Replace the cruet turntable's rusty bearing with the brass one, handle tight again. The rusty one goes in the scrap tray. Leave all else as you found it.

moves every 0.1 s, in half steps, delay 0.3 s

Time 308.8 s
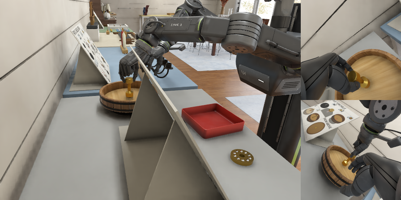C524 R500565467479594474442467426044t513511605i518567606m504567605r489568602l477570592e552505561 L479564441499600499588501547014t514480604i514444606m505463553r492464547l482465542e564518408

hold
Lt503487497i500513496
L504498500t501496499i500504499
Lt500501500i501499500
Lt500501500i501499500
Lt500502500i501499500
Lt500502500i500498500
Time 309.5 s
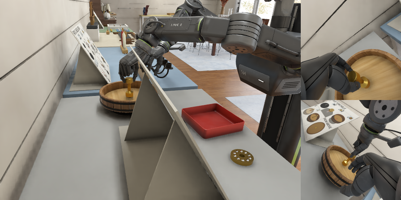C524 R500565468479594474442467426044t513511605i518567606m504567605r489568602l477570592e552505561 L479564441499600499588501547016t514481604i513443606m505463553r492464547l482465542e564518408

Lt500506500i500494500m500500502r500500501l500500501
Lt499507500i499491500m500500505r500501503l500501503
Lt499505500i499494499r500502506l501502505
Lm500500505l500501503
Lm500501504r500500503l501502503
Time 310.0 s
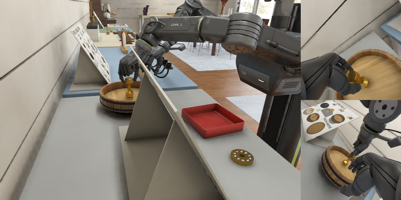C524 R500565468479594474442467426044t513511605i518567606m504567605r489568602l477570592e552505561 L479564441499600499588501547025t514487604i514435606m505463555r492465548l481465543e564518408

Lm500501504r500500502l501501502
Ll501501502
L502498502r500500502
L502498502502504498500l500500501
